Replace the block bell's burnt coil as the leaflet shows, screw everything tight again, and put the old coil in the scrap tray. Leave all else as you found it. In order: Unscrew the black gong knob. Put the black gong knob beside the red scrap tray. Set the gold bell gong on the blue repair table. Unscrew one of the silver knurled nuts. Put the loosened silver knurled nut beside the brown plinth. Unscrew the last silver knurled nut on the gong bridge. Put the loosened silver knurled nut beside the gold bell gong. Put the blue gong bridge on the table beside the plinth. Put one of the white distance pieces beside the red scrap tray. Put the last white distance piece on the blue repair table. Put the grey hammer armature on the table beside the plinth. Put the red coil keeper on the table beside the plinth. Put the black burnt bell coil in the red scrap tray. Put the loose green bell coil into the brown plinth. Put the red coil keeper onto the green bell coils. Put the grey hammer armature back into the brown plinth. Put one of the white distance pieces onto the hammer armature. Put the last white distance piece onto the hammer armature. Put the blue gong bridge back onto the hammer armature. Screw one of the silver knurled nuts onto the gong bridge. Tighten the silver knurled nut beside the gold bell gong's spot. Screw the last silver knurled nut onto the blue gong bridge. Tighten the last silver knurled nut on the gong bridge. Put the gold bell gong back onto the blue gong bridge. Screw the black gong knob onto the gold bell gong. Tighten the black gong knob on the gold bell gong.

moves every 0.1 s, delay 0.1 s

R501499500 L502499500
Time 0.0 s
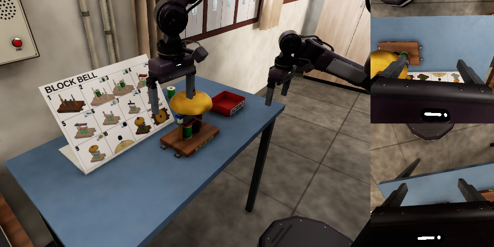C534 R588608452500600500427500431110e672585437 L492578388500600500427500431110e534476333

R501497500 L502496500
R502490500e498491500 L501489500e499491502
R502482500e499482500 L502481500e499482502
R502476500e498478500 L502475500e499478502
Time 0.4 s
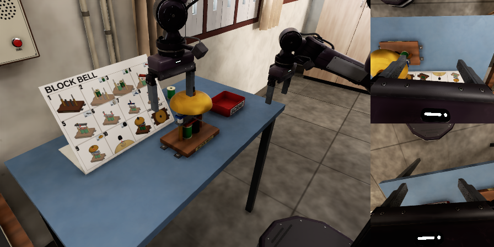C534 R588605453500600500427500431110e671584437 L492575388500600500427500431110e534475333

R502475500e496479501 L502474499e500478502
R501476500e497479501 L502477499e500479502
R501478500e497479500 L502479499e499479503
R501480500e498479500 L501480500e499480503
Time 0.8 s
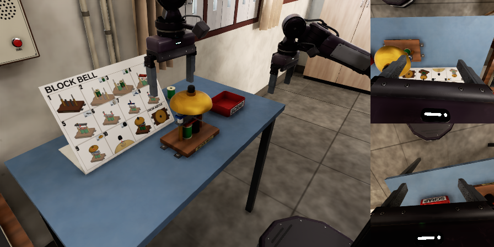C534 R588594453500600500427500431110e671574438 L493564388500600500427500431110e535465333

R501485499e500480500 L501483500e498482504
R502493499e501486500 Le497489503
R502498500
L502499500
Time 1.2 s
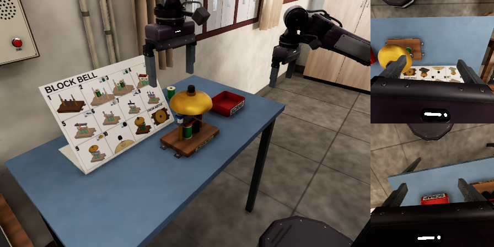C534 R588589452500600500427500431110e672566437 L492559388500600500427500431110e534457333

hold
hold
hold
R500498501502498501500
R495495505506493504500
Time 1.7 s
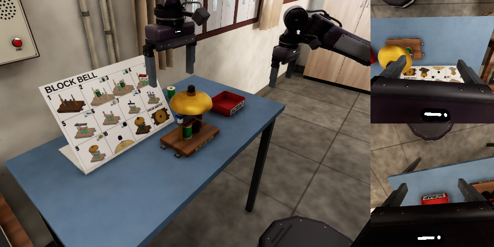C534 R588589452500600500427500431110e672566437 L492559388500600500427500431110e534457333

R488491511512486507500
R482486513518478509500
R478482513523471510500
R477481508526464511500
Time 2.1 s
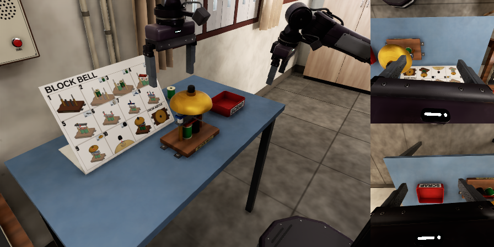C534 R582586456489598517443508418110e673566446 L492559388500600500427500431110e534457333

R479485500527459509500
R487491492526456506500
R497499486524455502500
R510510484521455497500
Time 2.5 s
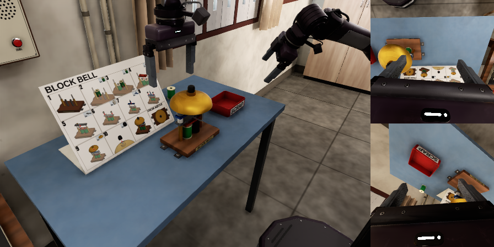C534 R573580457460583538495540408110e676558468 L492559388500600500427500431110e534457333

R521518485517459493500
R530523488513464490500e516474529
R534524492510471489500e514477523
R533521495506478490500e514481516
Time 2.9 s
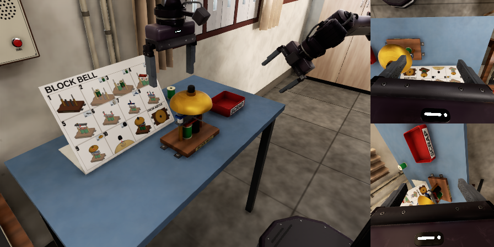C534 R581586451445578530550559437110e683545487 L492559388500600500427500431110e534457333

R526516497503485492500e511488509
R516509499502492495500e506494503
R507504499
R503501500
